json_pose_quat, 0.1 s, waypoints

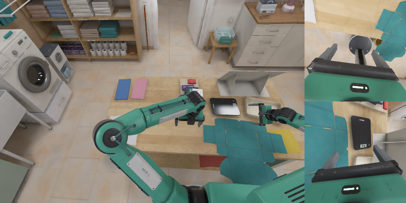R 624 -264 1072, 51 34 -79, 82 8 57, 110. L 439 198 1245, 0 0 -100, 0 -100 0, 110. Base. Camera 53 326 1988, 58 8 -81, 7 -100 -5
{"right": {"position": [0.624, -0.264, 1.072], "rotation": [0.094, 0.603, 0.729, 0.310], "gripper": 0.110}, "left": {"position": [0.439, 0.198, 1.245], "rotation": [0.001, -1.000, 0.000, 0.000], "gripper": 0.110}, "base": [0.000, 0.000, 0.000]}

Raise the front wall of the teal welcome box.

{"right": {"position": [0.562, -0.288, 1.021], "rotation": [-0.016, 0.695, 0.696, 0.180]}, "left": {"rotation": [0.002, -1.000, 0.000, -0.003]}}
